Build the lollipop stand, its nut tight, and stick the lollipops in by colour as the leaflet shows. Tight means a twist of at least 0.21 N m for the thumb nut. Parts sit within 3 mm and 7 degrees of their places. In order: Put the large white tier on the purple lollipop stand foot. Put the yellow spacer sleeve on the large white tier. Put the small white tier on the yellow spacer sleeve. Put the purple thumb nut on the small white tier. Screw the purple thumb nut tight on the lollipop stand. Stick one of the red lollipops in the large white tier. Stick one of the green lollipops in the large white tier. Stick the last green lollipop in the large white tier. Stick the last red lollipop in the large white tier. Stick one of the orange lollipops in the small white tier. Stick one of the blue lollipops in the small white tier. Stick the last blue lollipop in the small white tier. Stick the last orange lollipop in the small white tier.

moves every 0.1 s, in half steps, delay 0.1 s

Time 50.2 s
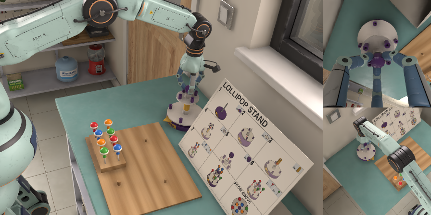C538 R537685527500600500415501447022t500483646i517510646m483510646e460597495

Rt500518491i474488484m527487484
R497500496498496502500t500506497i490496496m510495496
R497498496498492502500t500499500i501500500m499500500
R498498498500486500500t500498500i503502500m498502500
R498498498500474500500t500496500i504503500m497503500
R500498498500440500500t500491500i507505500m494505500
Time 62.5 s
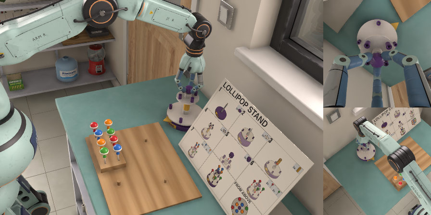C538 R536685527500600500448500585022t500481644i517508645m483510644e460597495

R500506500500602500500i474489484
R500504500500602500500
R500504500500604500500
R502504500500604500500
R502504500500604500500
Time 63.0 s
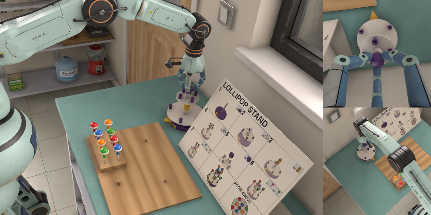C538 R536685527500600500542500591022t500481644i517508645m483510644e460596495

R502504500500606500500i473490484
R502504500500606502500
R502504500500604502500
R502502500498604500500
R502504500498604500500
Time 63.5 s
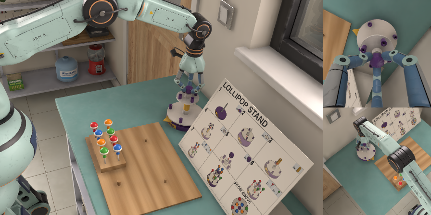C538 R536685527500600500599500515022t500481644i517509645m483510644e460597496

R502504498500606500500
R502504498500606500500
R500504498500604500500
R500504498500604500500
R500504498498604500500
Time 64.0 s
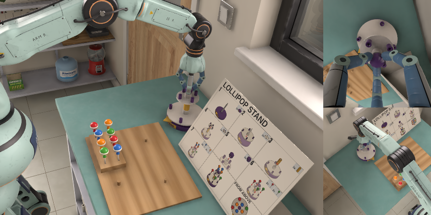C538 R537685527500600501566501425022t500481644i517509645m482509644e460597495

R500504498498604500500
R500504498500604500500
R500504498500606500500i473490483m525488484
R500504498498604500500
R500504498498604500500
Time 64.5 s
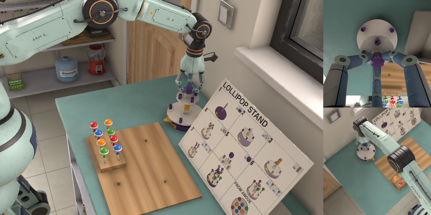C538 R537686527500600500473500404022t500481644i517509645m482510644e460597495

R498504500500604500500
R498504500500604500500
R498506500500576500500
R498504500500534500500i472491483
hold
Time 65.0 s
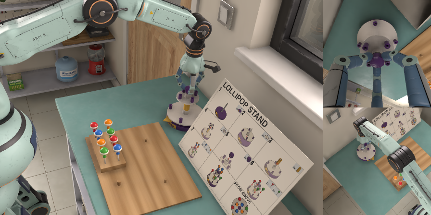C538 R537686527500600500415500447022t500481644i517509645m483510644e460597495

hold
R500502500498496500500t500512494i480492489m519491490
R500498500498490500500t500503499i494498498m506497498
R498498500500484502500t500499500i501500500m500501500
R500498500500474500500t500497500i503501500m498502500
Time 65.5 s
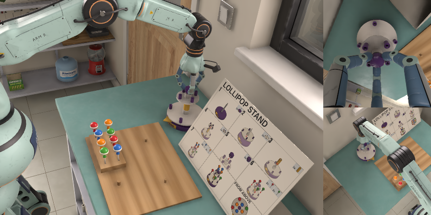C538 R537685527500600500418500442025t500480645i518510645m481510645e460597495

R500500500500440500500t500496500i503502500m497502500
R500500500500406500500
R500500500500394500500i503502500m499501500
R500500500500392500500t500497501i503502501m498502501
R500500500500390502500t500496501i503502501m498502501
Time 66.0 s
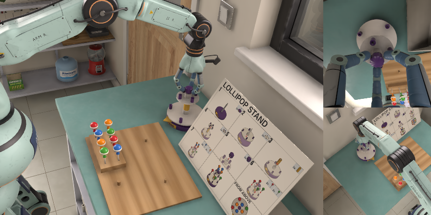C538 R537685527500600500487500401034t500475645i522512645m478512645e460597496

R500500500500390502500i503502501m497502501
R500500500502390500500t500498501
R500500500502392500500t500498501
R500500498500392500500
R500500500500392500500
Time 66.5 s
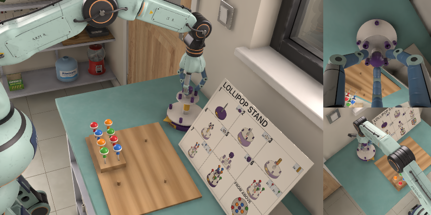C538 R537685527500600500579500438041t500471647i524514646m475514646e460597495

R500500500500392500500
R500500500500390502500
R500500500500390502500
R500502500500390500500
R500502500500392500500
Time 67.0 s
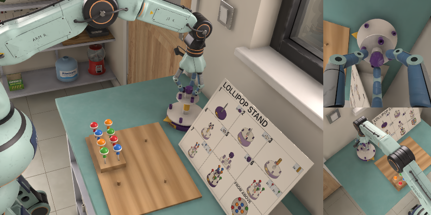C538 R537685527500600500593500536041t500471647i525514646m475514646e460597495

R500500500500390500500
R500500500500392500500
R500500500500392500500
R500500500500390500500
R500500500500390500500
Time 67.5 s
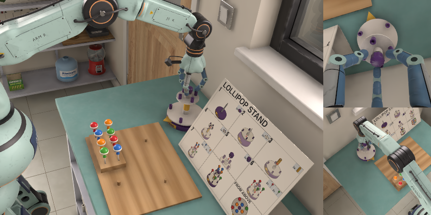C538 R537685527500600500516500599041t500471647i525514646m475514646e460597495

R500500500500392500500
R500500500500392500500
R500500500500392500500
R500500500500390500500
R500500500500390500500
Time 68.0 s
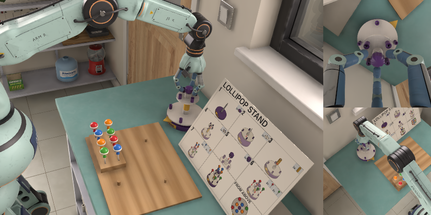C538 R537685527500600500423500564041t500471647i525514646m475514646e460597495

R500500500500390500500
R498500500500392500500
R498500500500398500500
R500500500500438500500
R502500500500478500500
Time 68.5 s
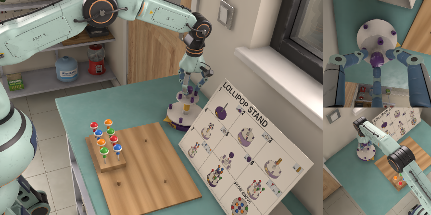C538 R537685527500600500402500481041t500471647i525514646m475514646e460597495

hold
hold
Rt500506500i496497501m504498501
R498500500500502500500t500503499i498499499m502499499
R498498500500506500500t500510496i488493495m512493495
R498498500500514500500t500505500i496498500m504498500
